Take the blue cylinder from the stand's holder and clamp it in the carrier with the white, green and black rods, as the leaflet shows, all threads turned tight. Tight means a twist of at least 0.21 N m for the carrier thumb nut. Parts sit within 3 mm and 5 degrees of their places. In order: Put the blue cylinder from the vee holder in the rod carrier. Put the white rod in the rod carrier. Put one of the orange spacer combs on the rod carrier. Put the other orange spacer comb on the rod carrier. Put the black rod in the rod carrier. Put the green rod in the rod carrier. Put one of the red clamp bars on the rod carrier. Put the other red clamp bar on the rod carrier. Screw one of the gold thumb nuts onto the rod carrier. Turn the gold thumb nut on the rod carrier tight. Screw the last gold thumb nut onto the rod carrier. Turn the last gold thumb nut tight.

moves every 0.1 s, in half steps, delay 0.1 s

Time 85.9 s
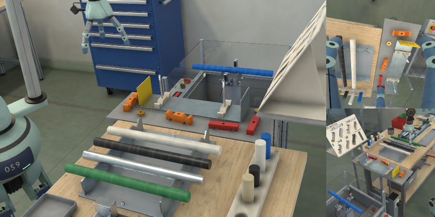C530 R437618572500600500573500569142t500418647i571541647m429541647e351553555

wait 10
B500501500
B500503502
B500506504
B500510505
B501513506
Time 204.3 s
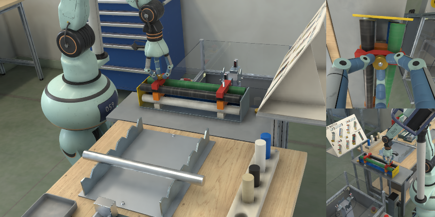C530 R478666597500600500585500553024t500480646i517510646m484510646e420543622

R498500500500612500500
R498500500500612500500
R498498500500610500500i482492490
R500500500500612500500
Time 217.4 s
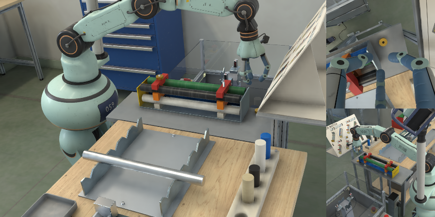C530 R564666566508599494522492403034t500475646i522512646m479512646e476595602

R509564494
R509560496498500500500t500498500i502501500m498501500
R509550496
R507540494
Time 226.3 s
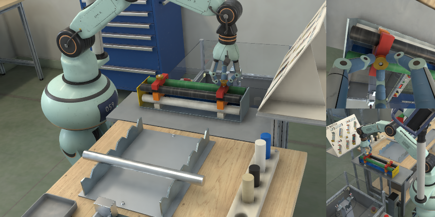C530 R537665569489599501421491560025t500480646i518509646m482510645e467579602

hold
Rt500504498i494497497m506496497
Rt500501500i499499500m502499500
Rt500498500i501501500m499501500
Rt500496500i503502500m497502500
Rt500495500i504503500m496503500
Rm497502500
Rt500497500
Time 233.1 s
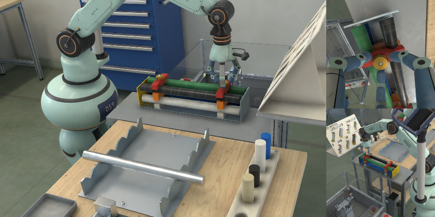C530 R537665569500600501409500458040t500472647i524514646m476514646e462573603

R500500500500390502500
R500500500500388502500
R500500500500386500500
R500500500502386500500
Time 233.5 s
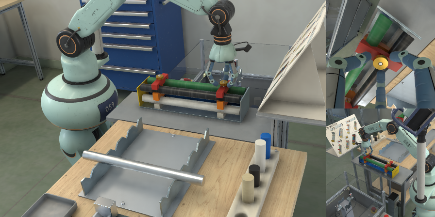C530 R537665569499600500469500405040t500472647i524514646m476514646e462573603

R500500500502386500500
R500500500500390500500
R500498500500388500500
R500500500500388500500
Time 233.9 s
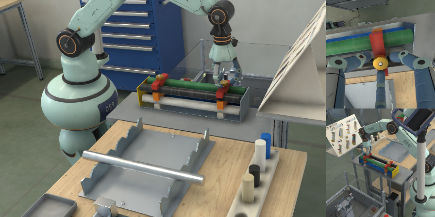C530 R537665569499600500560500420040t500472647i524514646m476514646e462573603

R500500500500388500500
R500500500500390500500
R500500500500388500500
R500500500500388500500
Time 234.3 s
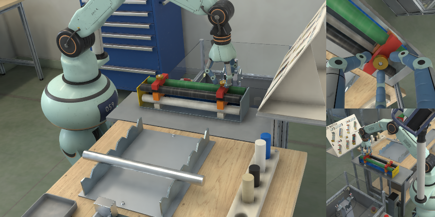C530 R537665569500600500598500480040t500472647i524514646m476514646e462573603

R500500500500388500500
R500500500500390500500
R500500500500388500500
R500500500500388500500
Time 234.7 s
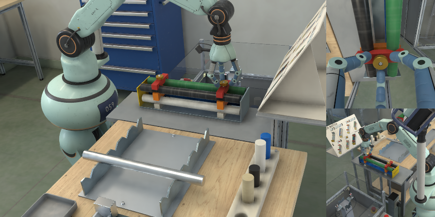C530 R537665569500600500580500560040t500472647i524514646m476514646e462573603

R500500500500388500500
R500500500498390500500
R500500500498388500500
R500500500500386500500
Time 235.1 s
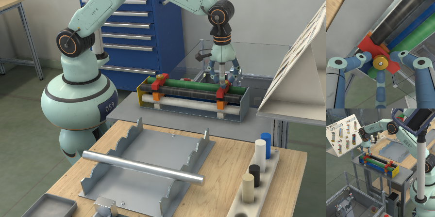C530 R537665569500600500510500599040t500472647i524514646m476514646e462573603

R500500500500388500500t500505500i491495501m508495501
R500500500500386500500
R500500500500412500500t500505500i496498500m504497500
R500500500500458500500t500505500i498499499m502499499
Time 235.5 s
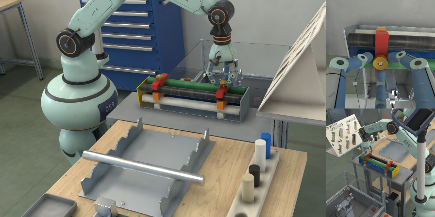C530 R537665569500600500432499573030t500476647i519511647m481511647e462573603

Rt500503500i498498499m502499499
Rt500505498i490494496m510495496
Rt500510495i483490492m517490492
R500500500500526500500t500514492i479488488m521488488
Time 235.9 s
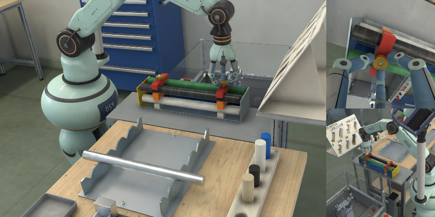C530 R537665569499600500419499559025t500479647i517510647m482510647e462573603

R500500500500570500500t500514493
R500498500500600500500i480489489
R500498500500612500500t500513494
R500498500500614500500
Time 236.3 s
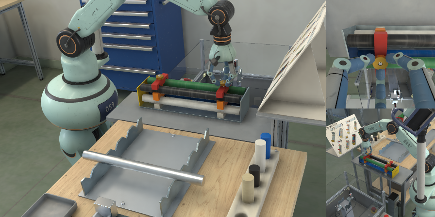C530 R537665569499600500452499588024t500480646i517510646m483510646e462573603

R500498498500610500500
R500498498500612500500
R500500500500612500500
R500500500500612500500
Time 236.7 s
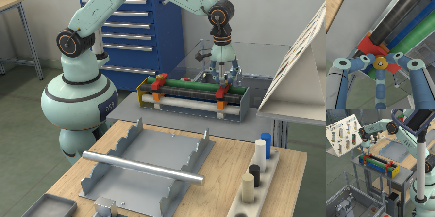C530 R537665569500600500534500594024t500480646i517509646m483510646e462573603

R498498498500612500500
R498498498500614500500
R498500500500610500500
R498500500500612500500
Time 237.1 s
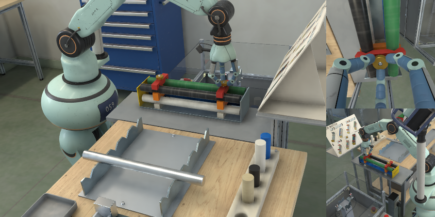C530 R537665569500600500592500538024t500480646i517509646m483510646e462573603

R498498500500612500500
R498498500500614502500
R498500500500610500500
R498500500500610500500i479490489m519487489
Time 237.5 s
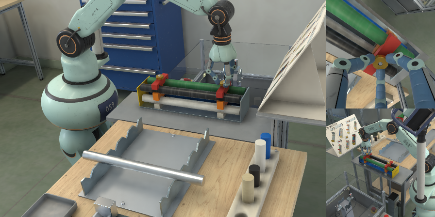C530 R537665569499600500590501456024t500480646i517510647m483510646e462573603

R498498500500612500500
R498498500500612500500
R498500502500614500500
R498500502500612500500
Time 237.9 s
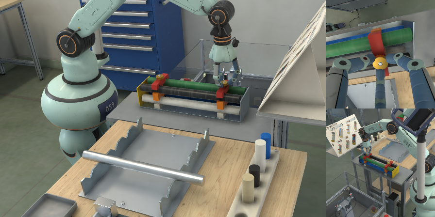C530 R537665569499600500528500404023t500480646i517510647m483509646e462573603

R500498500500612500500
R500498502500612500500
R500500502500614500500
R500500502500612500500
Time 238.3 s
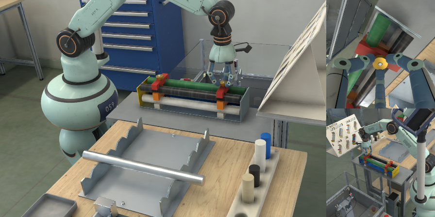C530 R537666569499600500447500415023t500480646i516510646m483509647e462573603

R500498502500612500500
R500500502500612500500t500507497i490494495m511494495
R500500500500614500500t500500499i499500500m501500500
R500500500500588500500t500498500i502501500m498501500
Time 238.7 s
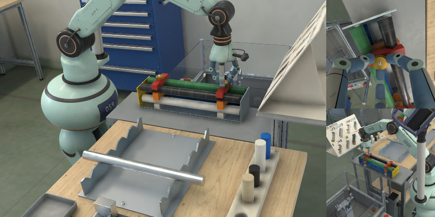C530 R537666569499600500402499482024t500480646i516510647m483509647e462573603

R500500500500544500500t500496500i503502500m496502500
Rt500493500i507504499m493503499
Ri507504499m494504499
Rt500497501i504503500m496503500
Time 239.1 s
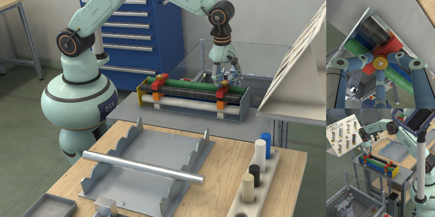C530 R537666569499600501402499522033t500475646i520512647m479511647e462573603

R500500500500474500500i501501500m499501500
R500500500500430500500
R502500500500400500500
R502500502500388498500
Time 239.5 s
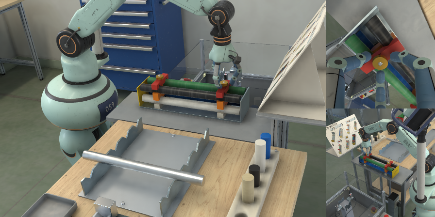C530 R536666569499600501400499499041t500472647i524514646m475514646e462573603

R500500502500388498500
R500498500500388500500
R500500500498388500500
R500500500500388500500
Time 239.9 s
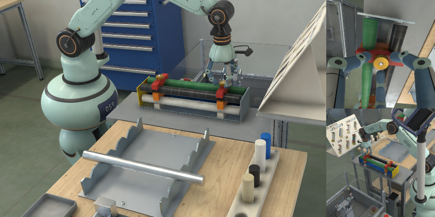C530 R537665569500600500434500425041t500472647i524514646m475514646e462573603

R500500500500388500500
R500500498500390500500
R500500500500390500500
R500500500500388502500
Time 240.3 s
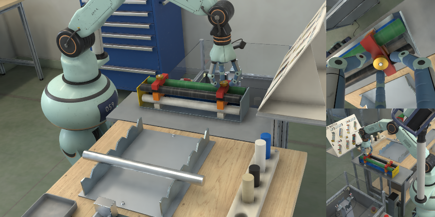C530 R537665569500600500512500401041t500472647i524514646m475514646e462573603

R500500500500386502500
R500500500500390500500
R500500500500390500500
R500500500500388500500
